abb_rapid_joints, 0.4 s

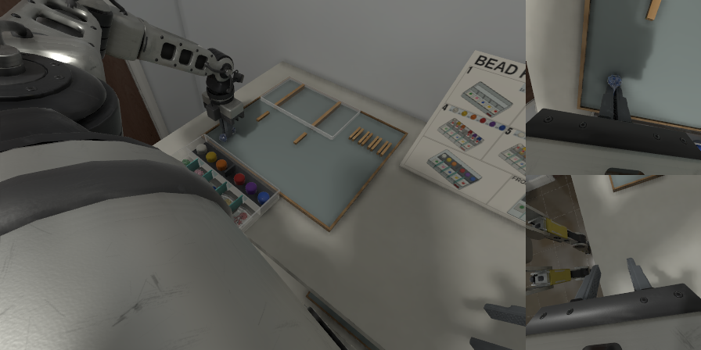R joints 95 54 -118 120 -80 42 -40, 350 -112 944, -4 50 -86, 100 9 0, 48. L joints 71 77 -108 73 -83 54 3, 363 550 824, 1 0 -100, 15 -99 0, 3. Torso joints 477. Base. Head 50 53. Camera 88 57 1342, 39 46 -80, 77 -64 0
T_ROB_R: MoveAbsJ [94.9,54.0,-118.4,120.2,-80.1,42.0,-39.6], vmax, fine, tool0;
T_ROB_R: g_MoveTo 47.7;
T_ROB_L: MoveAbsJ [71.4,77.0,-107.7,73.3,-83.1,54.1,3.1], vmax, fine, tool0;
T_ROB_L: g_MoveTo 3.0;
Set_torso [477.3];
Set_base [0.0,0.0,0.0];
Set_head [50.0,52.8];

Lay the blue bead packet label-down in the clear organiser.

T_ROB_R: MoveAbsJ [94.9,54.1,-118.4,120.2,-80.1,42.0,-39.5], vmax, fine, tool0;
T_ROB_L: MoveAbsJ [75.1,81.8,-105.9,80.1,-86.7,59.1,6.1], vmax, fine, tool0;
T_ROB_L: g_MoveTo 4.7;
